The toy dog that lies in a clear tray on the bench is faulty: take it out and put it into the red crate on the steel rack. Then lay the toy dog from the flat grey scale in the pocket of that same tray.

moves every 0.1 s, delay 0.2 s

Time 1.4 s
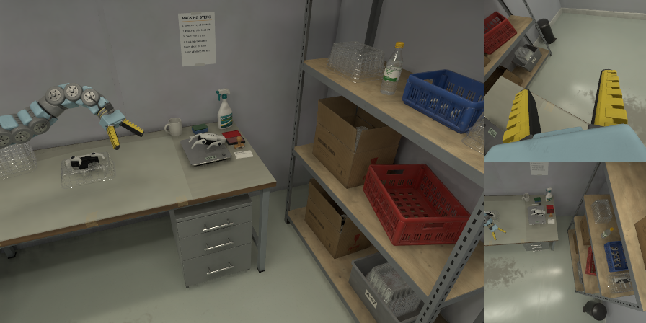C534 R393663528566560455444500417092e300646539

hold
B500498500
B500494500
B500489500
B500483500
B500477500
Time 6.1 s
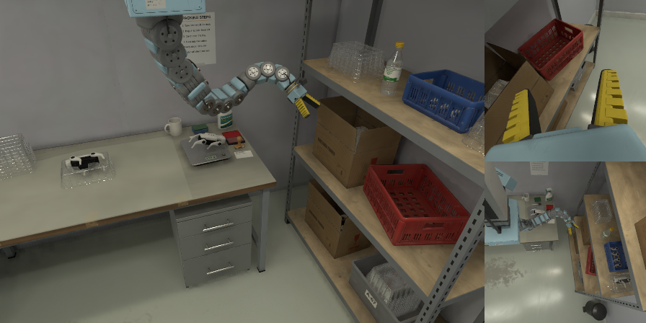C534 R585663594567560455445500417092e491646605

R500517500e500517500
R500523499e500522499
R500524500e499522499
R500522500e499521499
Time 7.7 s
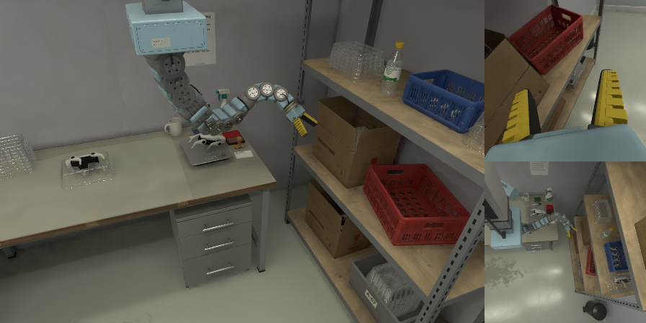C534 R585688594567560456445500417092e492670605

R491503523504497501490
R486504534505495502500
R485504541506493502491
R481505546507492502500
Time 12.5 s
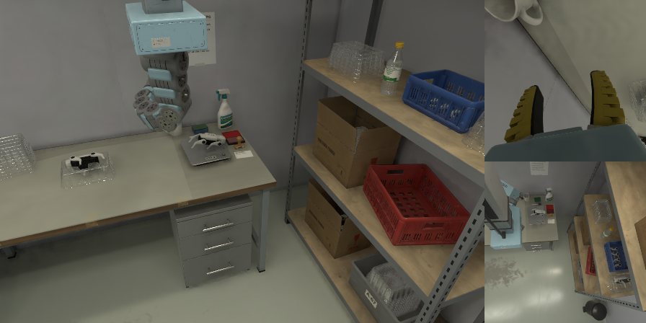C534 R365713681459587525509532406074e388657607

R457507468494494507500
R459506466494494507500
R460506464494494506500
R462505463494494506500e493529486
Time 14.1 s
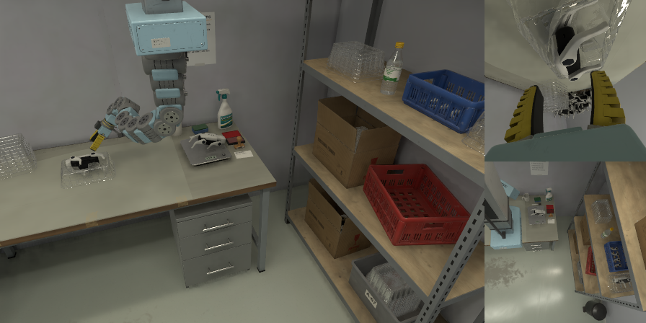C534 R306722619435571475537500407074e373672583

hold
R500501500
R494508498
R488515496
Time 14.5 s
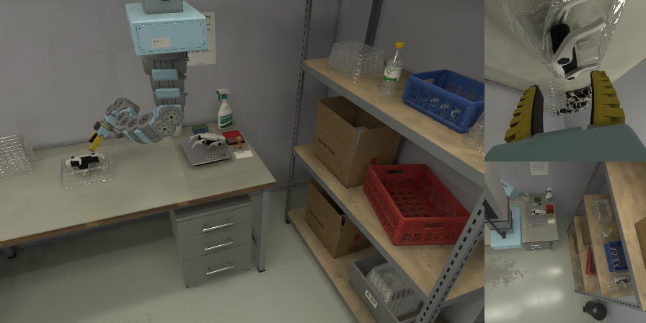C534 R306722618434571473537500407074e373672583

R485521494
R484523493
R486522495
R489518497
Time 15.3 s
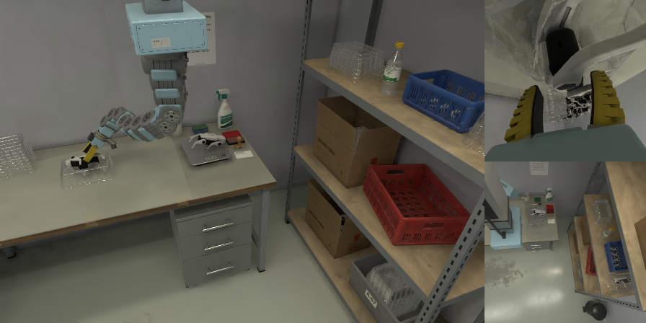C534 R296737614435571473538499407074e373678588

R501500501
R501500501500500500460
R500500500500500500460
R500500500500500500460
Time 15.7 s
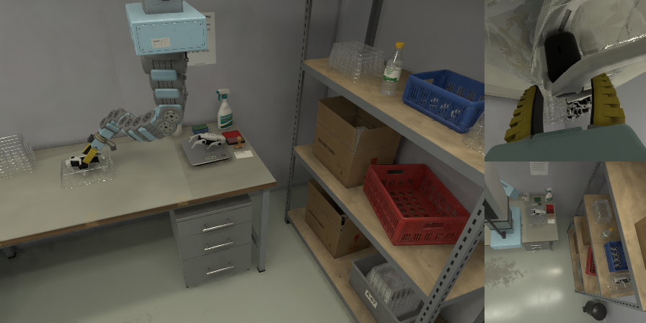C534 R296738614434571473537500407074e374679588

R500500499500500500460
R500500500500500500490
R500501500500500500490
R500500500500500500490
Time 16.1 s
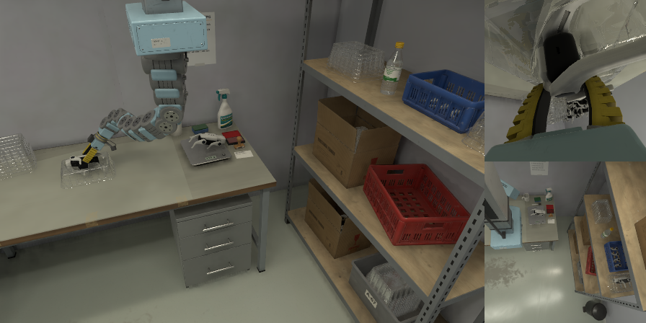C534 R296738614434571473537500407052e374679588

R500494500500500500490
R499487500
R499479500
R501472502500501500500
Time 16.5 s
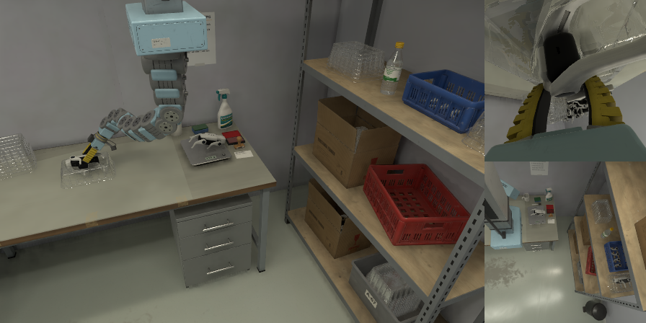C534 R296737614434571473537500407052e373678587

R506470507500503500500
R511471512500504500500e499493495
R518475519500506500500
R523479526500508500500
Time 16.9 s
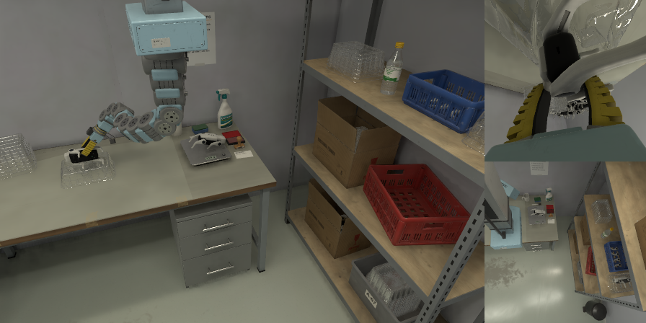C534 R298725616433571476534500406052e371673582

R529484531499511500500
R534488535499513500500
R538490536500513500500
R539491536500514500500
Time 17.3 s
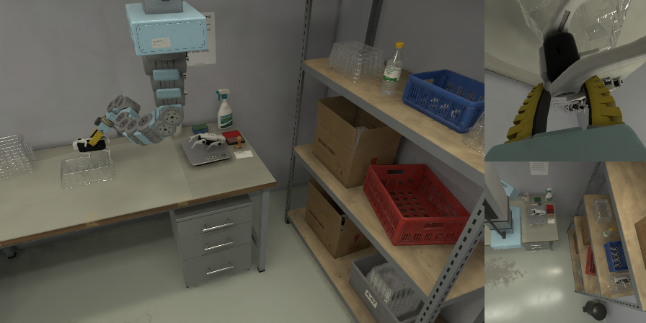C534 R310716627431571486520500402052e375672583

R540493535500514500500
R541494535500514500500e514498509
R543494534500515499500
R543494532500515499500
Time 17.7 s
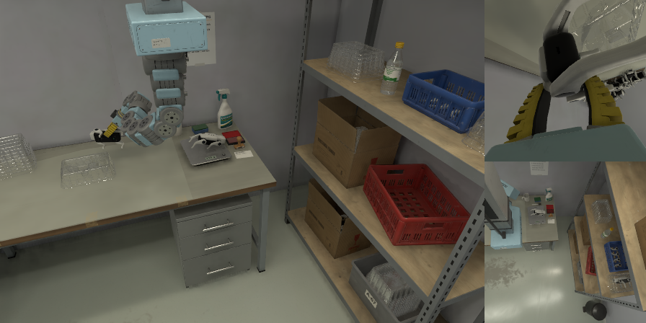C534 R328713643429570501499500400052e382672586

R544494531500515500500e513496509
R546494532500515500500e512494510
R546495530500515500500
R546496527500515500500
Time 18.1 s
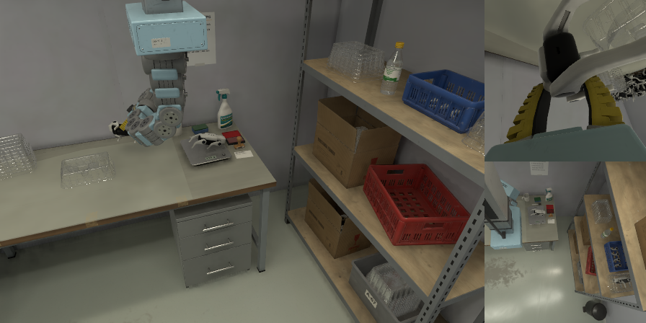C534 R345711655431571515479500402052e386671589

R548496525500515500500
R549497524500515500500
R549498523500516499500e514499508
R549498521500516499500e514499507
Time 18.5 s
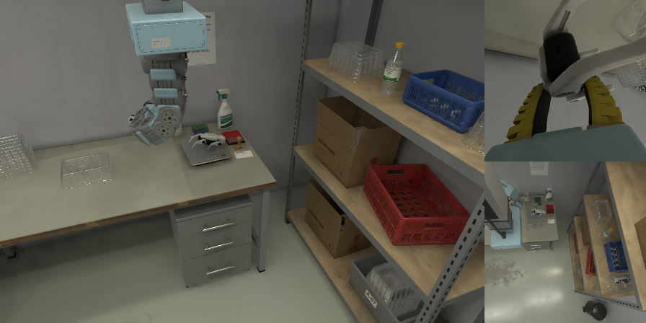C534 R369709668437570532455500411052e395672594

R550498518500515500500e516500507
R552499516500515500500e516500506
R552499515500516500500e516501506
R552499513500516499500e516502505
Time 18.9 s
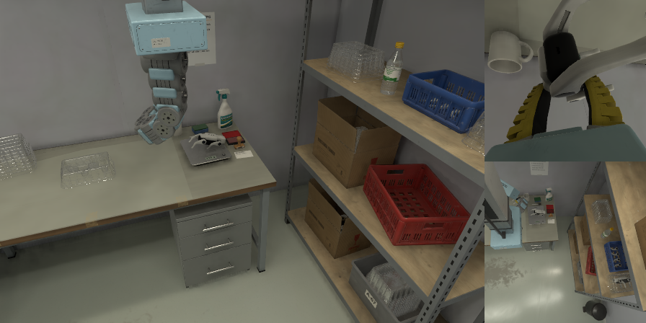C534 R391708677446571546435500424052e402671597

R553500510500515499500e516501505
R554500508500515500500e516500504
R554500506500516500500e516501504
R554499504500516499500e516501503
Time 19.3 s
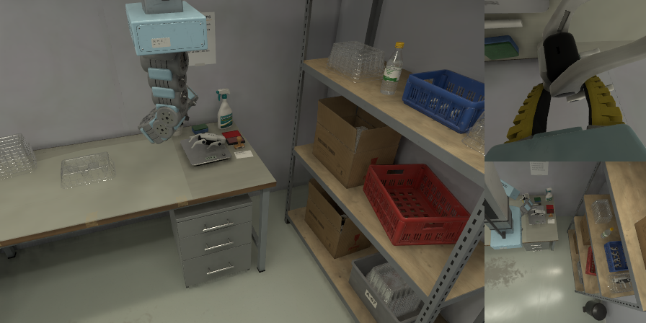C534 R415708682458571557419500441052e410672600

R554499501500516499500e516501503
R554500499500516500500e516501503
R554501497500515500500e516501501
R553500495500515499500
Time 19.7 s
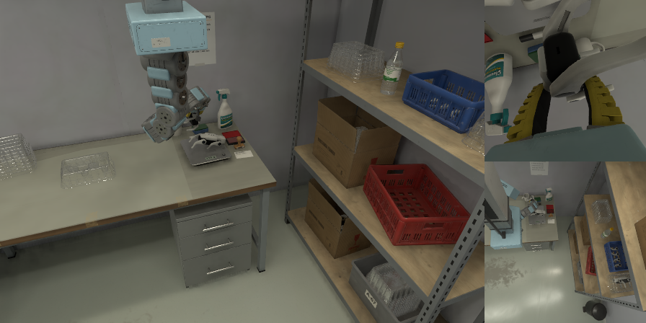C534 R436708683471571564409500459052e416672601

R553500493500515499500
R552500490500516500500
R552500488500516500500
R551501486500515500500e515500500
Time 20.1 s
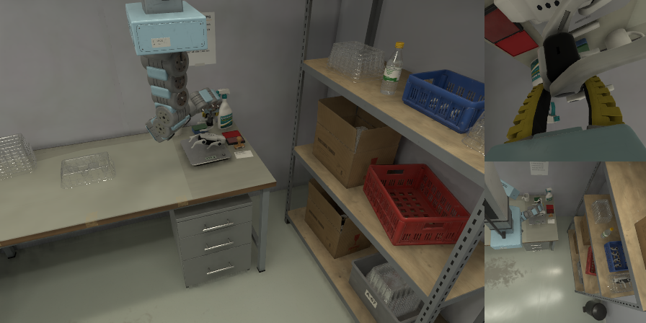C534 R460708681487571569402500482052e424673601

R551501483500515499500e514499500
R550501480500516499500
R548502478500516500500
R547502476500515500500
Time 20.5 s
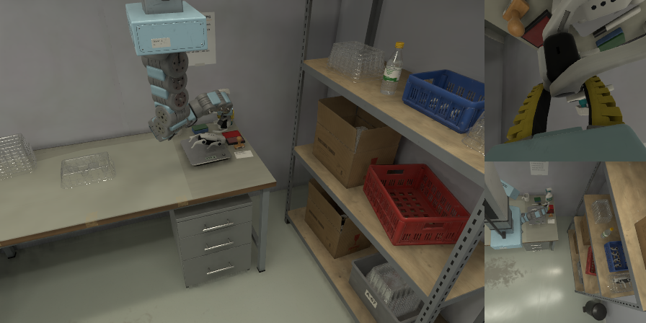C534 R486709673506571570400500508052e433674601

R546502474500515499500
R545502471500516499500e513501497
R543502469500516500500e512500497
R542503467499516500500e513501496
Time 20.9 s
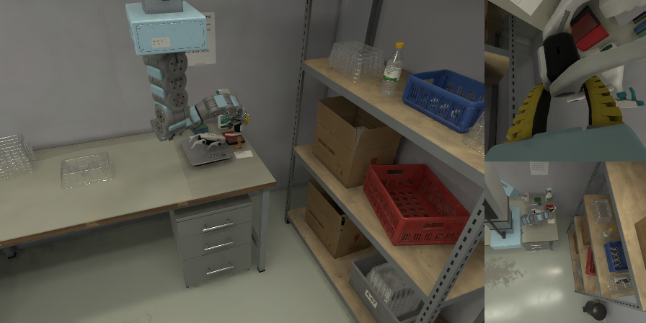C534 R507710662522570567405500531052e440675599

R539504464499516500500e512502494
R537504462500515500500e511502493
R535504459500515500500e510502493
R533503458499516500500e510502493
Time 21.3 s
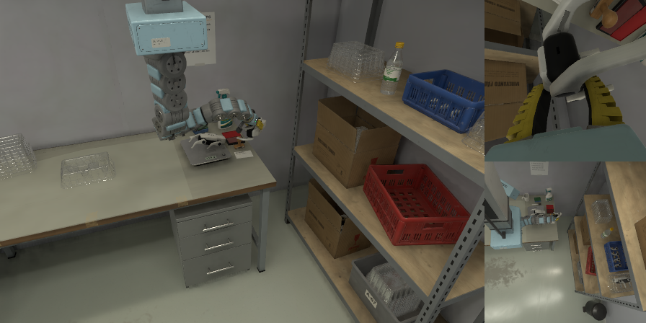C534 R523711648536571561414500551052e445675598

R530503459499515500500e509502493
R526503461500514499500e508502494
R521502468500512499500
R515501477500509500500
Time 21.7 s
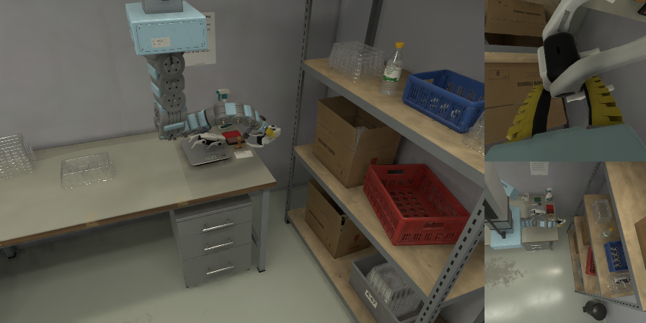C534 R539713628550571550429500571052e450677594

R509499488
hold
R500499500
hold
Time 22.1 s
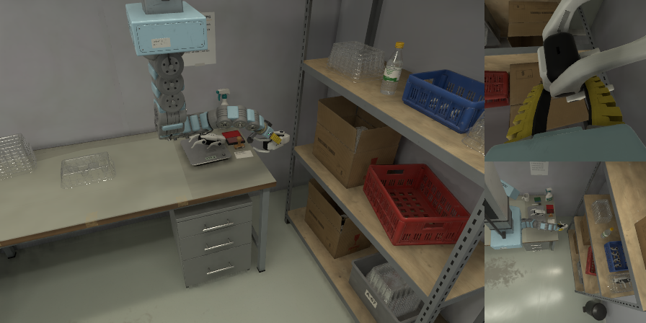C534 R544713619555571545437500578052e452677593

R500500500
B500498495
B500494487
B500490478
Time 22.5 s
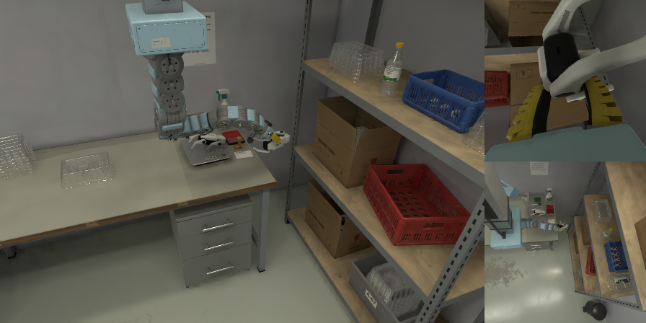C534 R545713619555571544437500578052e453677593

B500485470
B501481461
B502477453
B502473446
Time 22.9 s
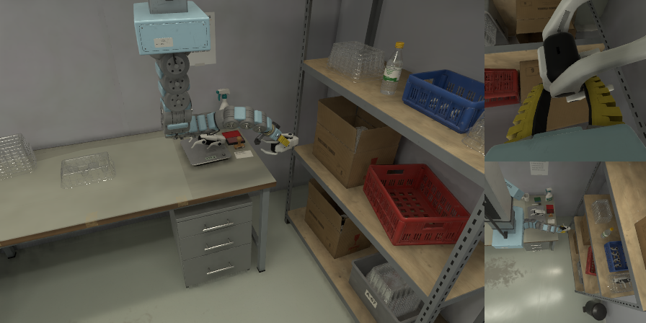C534 R560713611559571539445500583052e466677593

B504469440
B507466434
R500499501499501500500 B508464429
B510462425
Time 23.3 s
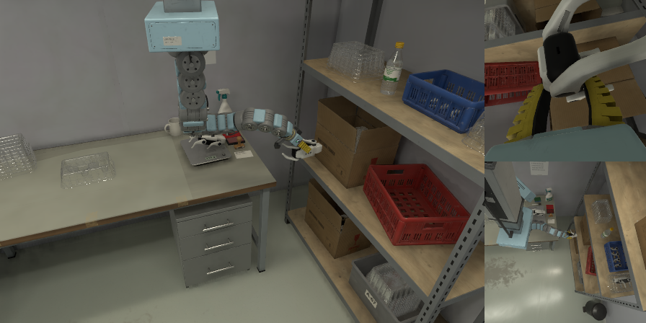C534 R584713596564571530458500591052e484677594

B514461423
R500500501500500500500 B517461421
R500500500 B519461420
B521463421
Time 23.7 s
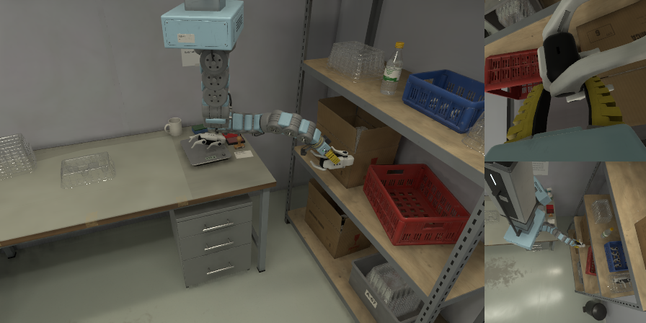C534 R618713568570571511484500599052e525677590

B523465422
B524468424
B524471427
B524475432
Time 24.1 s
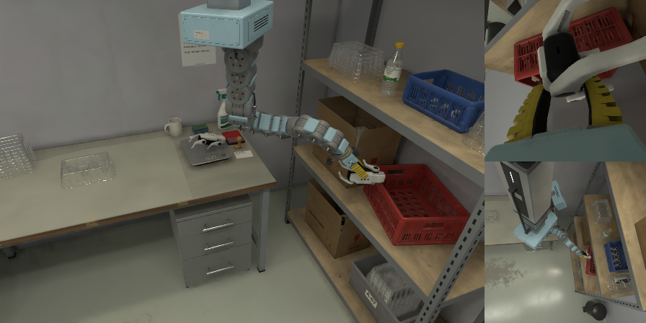C534 R641713539570571494508500600052e556677583

B523479438
B521481444
B520485450
B517489457
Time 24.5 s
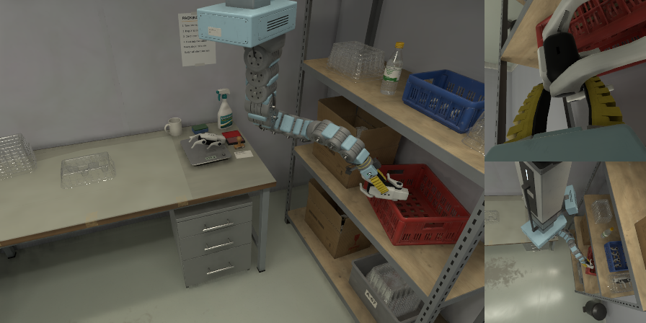C534 R653713515568571480528500596052e578677575

B513491465
B510493474
B507496483
B504499492
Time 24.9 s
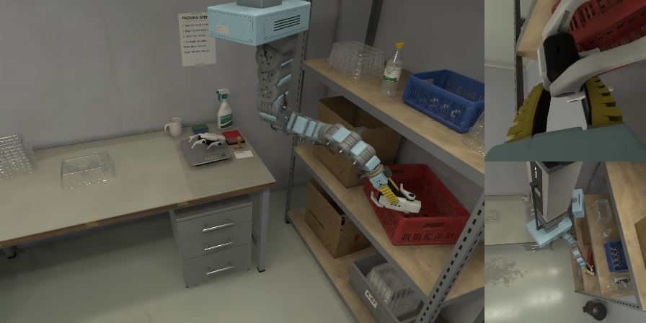C534 R656713502565571473538500592052e589677570

hold
hold
hold
hold
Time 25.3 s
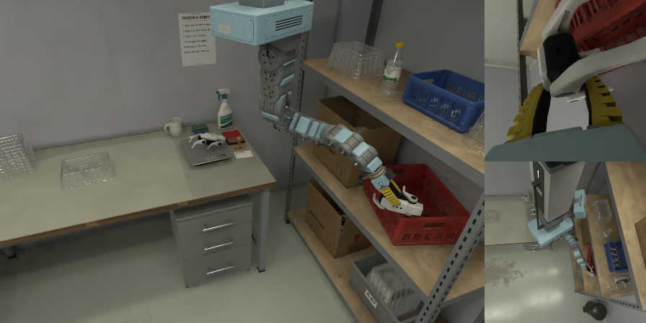C534 R656713500565571472540500592052e590677569

R510501510500501500500
R521502521500502500500
R531503531500504500500
R535504536500504500500e508498523
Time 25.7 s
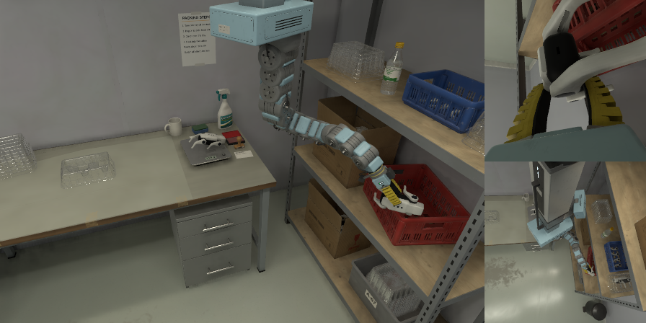C534 R661714504564571471541500591052e591676573

R537504538500504499500e509499521
R537505539500504499500
R538503538500504499500
R539505537500503499500
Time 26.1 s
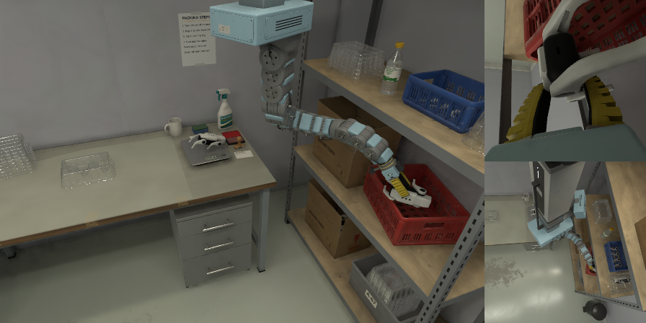C534 R677716520561571466548501588052e597674582

R539512533501502500500
R538519528502501500500
R539523521502499500500e521514482
R536529516502499501500e522518475
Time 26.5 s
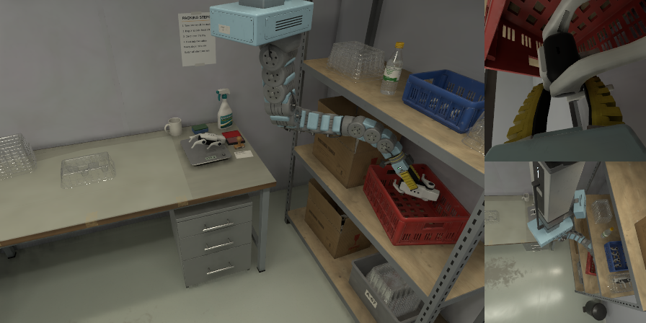C534 R695721534559571463553501585052e605676583

R529535511502499501500
R521540508502499501500
R509547505503499502500
R502549502
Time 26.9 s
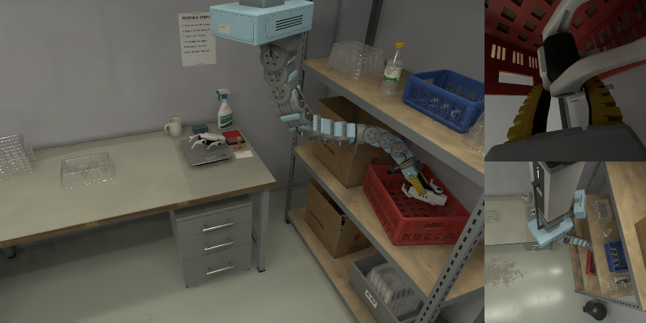C534 R708736539558573463553501585052e615682572

R499545501502499501500
R498537501502499502500
R498527501
R498518499
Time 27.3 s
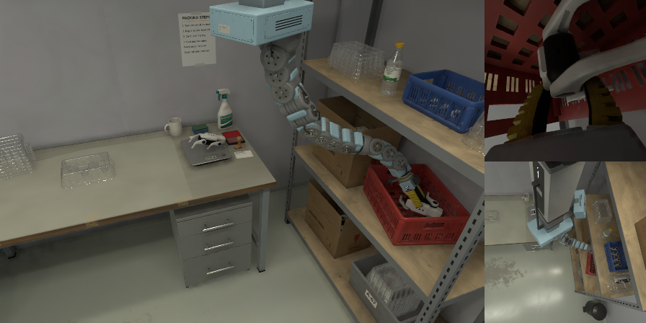C534 R709756540556575465552501585052e619687565

R499510500
R500503499501500500522
hold
R499501500
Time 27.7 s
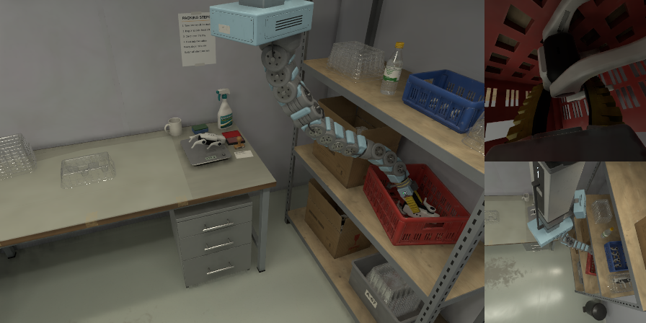C534 R709760539556576466552500585052e621687563

hold
R500499500
R500492500
R500482500
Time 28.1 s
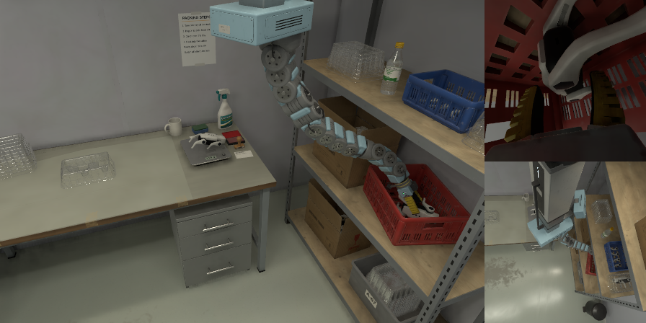C534 R709760539556576466552500586073e621687563

R500471500499500499500
R500464500
R498460500499500499500
R495459498498499499500e490488517
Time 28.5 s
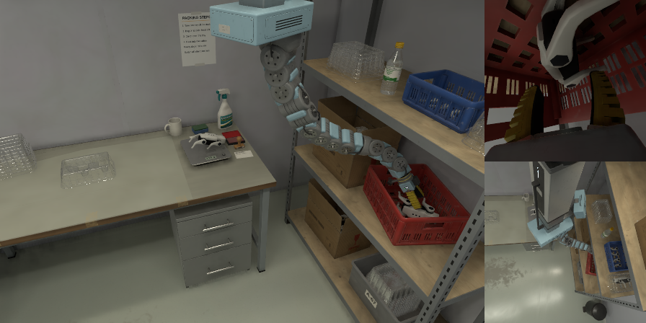C534 R709748540557575467551499586073e617686567

R488462497498498498500e484489521
R478469494498497498503e479493521
R468476492498495499500e473496521
R462482490499494499504
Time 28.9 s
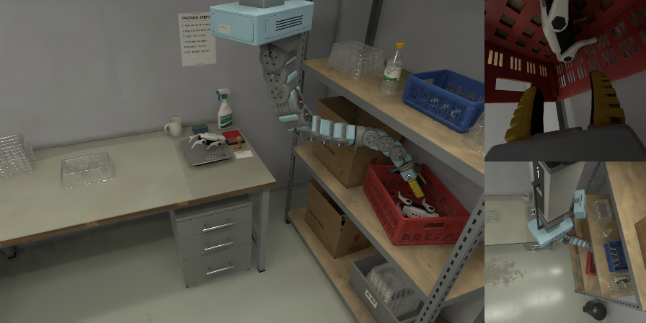C534 R703732538560573468548499588073e609681576

R459487489498494499500
R458488488498493499500
R458488490498493500500
R458489490498493500500
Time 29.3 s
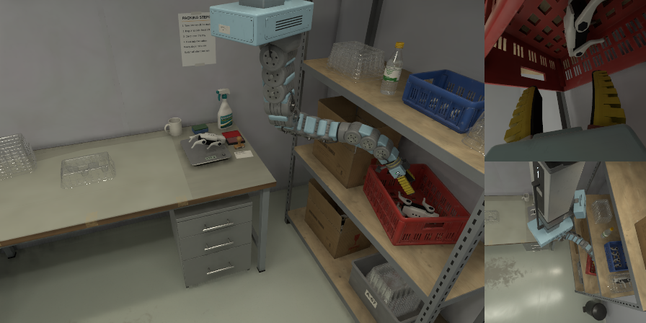C534 R687725534564572474539499592077e599681581

R465490491499494500503
R471493493499495501500e481502498
R484496497e490500500
R495498499500499500500e497499500
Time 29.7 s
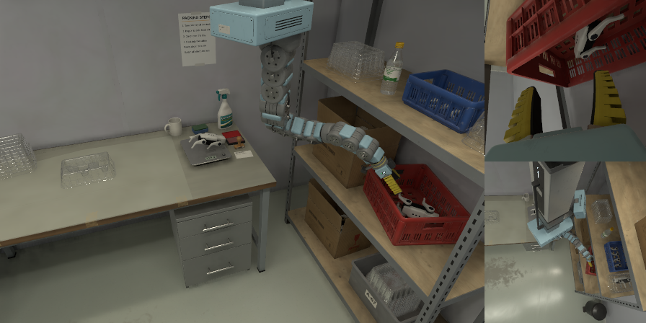C534 R668720529568571480528500596080e584683582

hold
hold
hold
B497501499
B492504498
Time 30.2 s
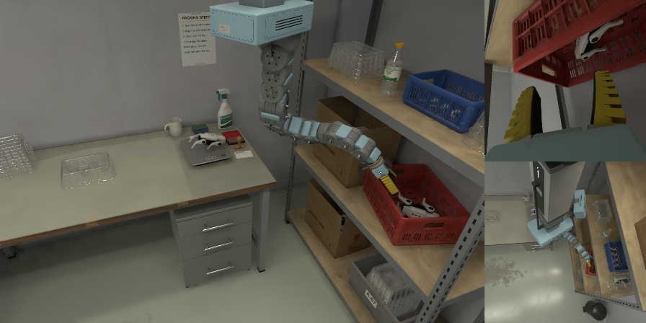C534 R667719529568571481528500596080e583683582

B485508496
B477512495
R499500499 B470516493
B464518491
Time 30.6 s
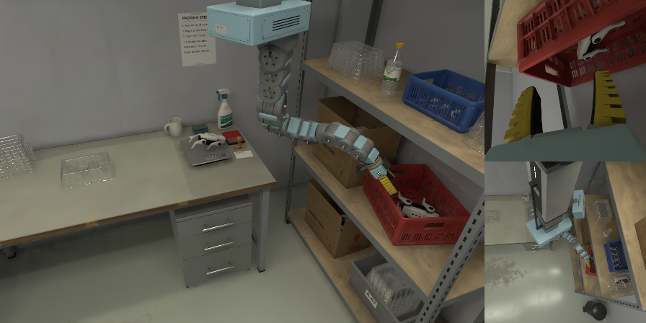C534 R664719527568571480528500596080e580683580

B458521489
B453524488
B449525487
B445526486
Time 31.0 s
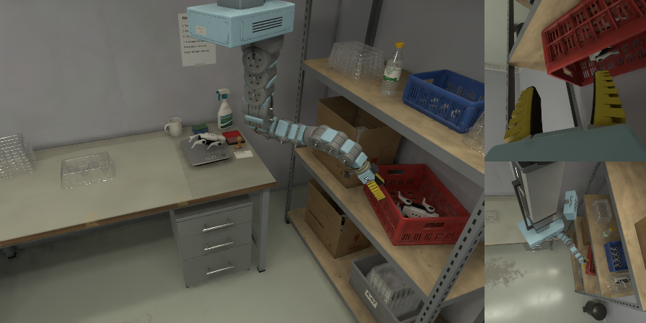C534 R644719516567571478531500595080e559683570

B441527486
B438528485
B437528485
B436526485
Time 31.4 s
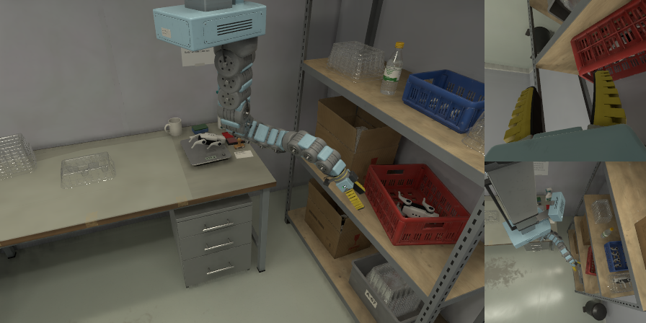C534 R616719500566571475535500594080e533683558

B437525485
B439525485
B440523485
B443521486
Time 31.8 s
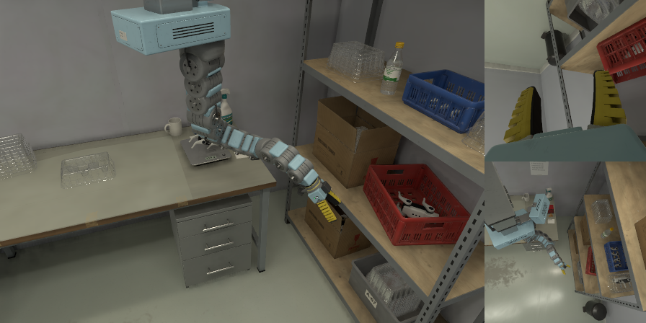C534 R586719483565571472540500592080e506683545

B447519487
B452516489
B457514490
B464512491
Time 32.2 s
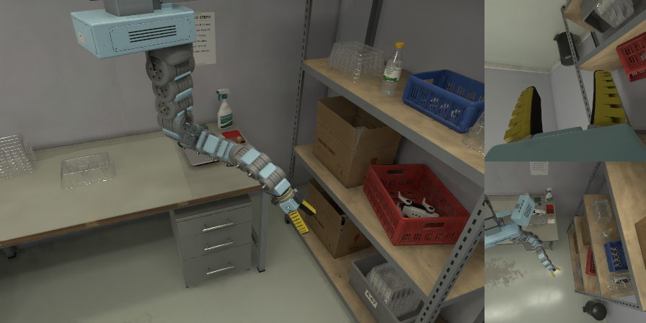C534 R559719469564571470543500590080e483683534

B471509493
B478506495
B485505497
B493503498
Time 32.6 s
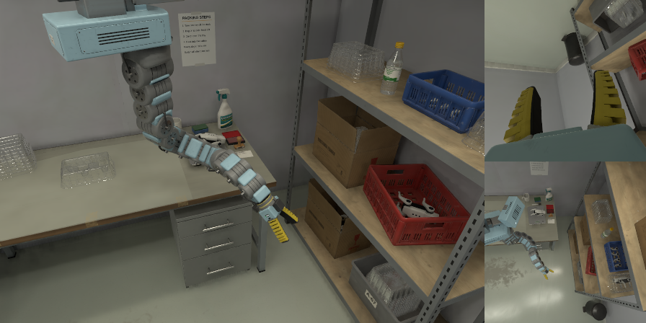C534 R543719460563571468546500589080e470683527

hold
hold
hold
hold
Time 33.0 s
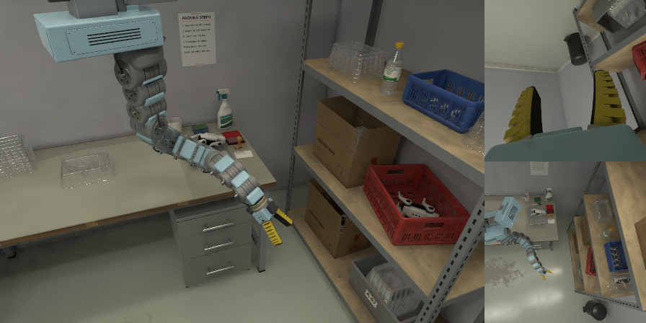C534 R540719458563571468546500589080e468683527

R505499512500499500500
R510498526500497500500
R513497538500496501500
R516497543500496501500
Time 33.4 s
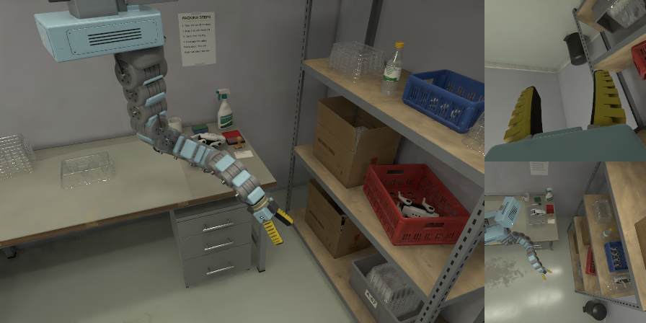C534 R542719462563571468545500589080e468682530

R518497548500495500500e500489528
R518496550500495500500
R517496550501495501500
R515496550501495501500
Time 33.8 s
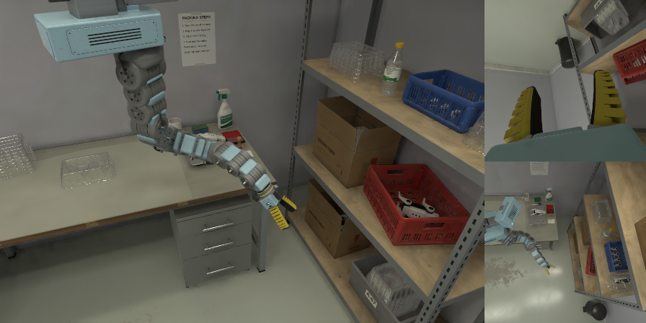C534 R549717482564572473539500592080e468677542

R511496550500495500500e491501520
R507498553500495500500e488503520
R505499552500495500500e489496523
R504499554501494500500e490494523
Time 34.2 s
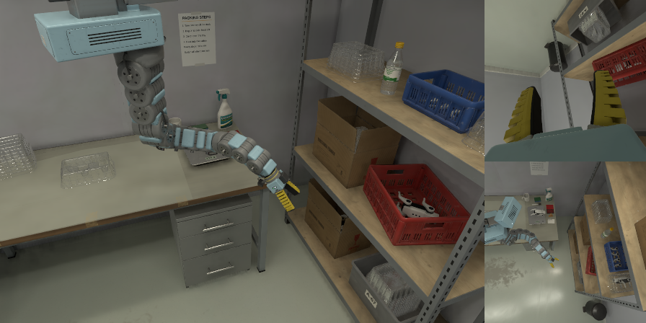C534 R555716502565572477533500595080e466676550

R501499555501494501500e488501518
R500499554500495501500e489504516
R499499552500495501500e489497519
R496498552501495500500
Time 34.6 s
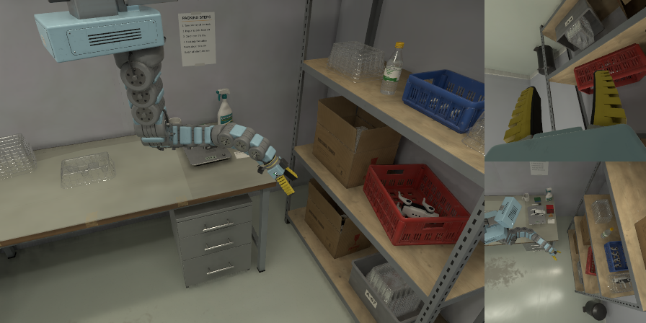C534 R556715529566573483524500597081e460675561

R492498552501495500500
R489500552500495501500e484499517
R487500552500495501500e484505513
R486501552501494501500e483502513
